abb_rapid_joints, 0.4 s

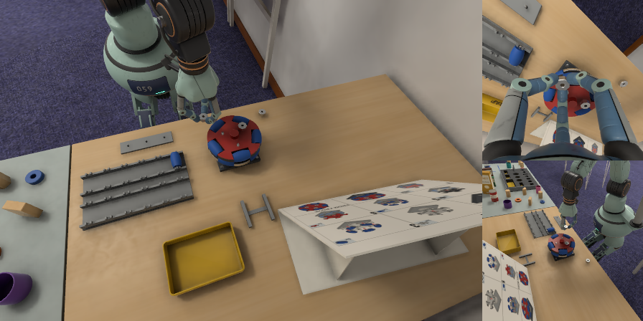R joints -27 14 108 -6 49 -73, 382 199 116, 0 0 -100, -24 97 0, 17, tips 0 -16 146, 14 8 146, -15 8 146. Torso joints 212. Base. Camera 791 215 572, -49 11 -86, 17 98 3
MoveAbsJ [-27.1,13.6,108.5,-6.0,49.2,-73.3], vmax, fine, tool0;
g_MoveTo 16.7;
Set_thumb [0.0,-15.7,145.9];
Set_index [13.8,7.7,146.2];
Set_middle [-15.4,8.4,146.2];
Set_torso [211.5];
Set_base [0.0,0.0,0.0];

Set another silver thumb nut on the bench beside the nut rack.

MoveAbsJ [-24.0,10.1,119.6,-6.2,41.5,-26.5], vmax, fine, tool0;
g_MoveTo 1.8;
Set_thumb [0.0,-1.0,138.1];
Set_index [-5.8,-3.1,134.4];
Set_middle [4.7,-2.5,134.3];
Set_base [-0.1,-0.1,0.0];
